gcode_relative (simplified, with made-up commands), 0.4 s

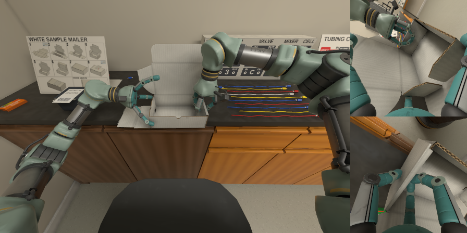R 511 -112 44, 0 6 -100, -1 100 6, 12, tips 0 -22 146, 5 8 140, -5 8 140. L 511 74 92, 1 -98 -18, -86 8 -51, 142, tips 0 101 134, 87 -50 134, -87 -51 134. Base. Head 0 43. Camera 109 0 379, 73 0 -69, 0 -100 0

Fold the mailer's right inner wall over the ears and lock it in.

T1 G91 G1 X0.2 Y-5.0 Z2.1 A2.9 B-0.5 C-0.1 S11.6
T2 G91 G1 X-0.1 Y-0.4 Z0.0
